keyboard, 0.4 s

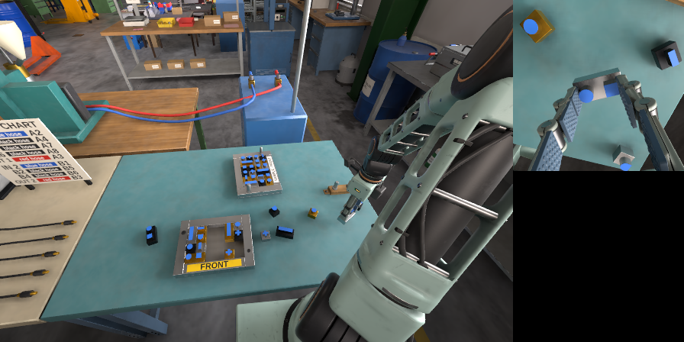R 330 620 400, -1 100 -1, 78 1 63, 48. Base. Camera 702, 0 72 69, 100 0 0

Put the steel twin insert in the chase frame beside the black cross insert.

> a25 r4 s6 q9 x11
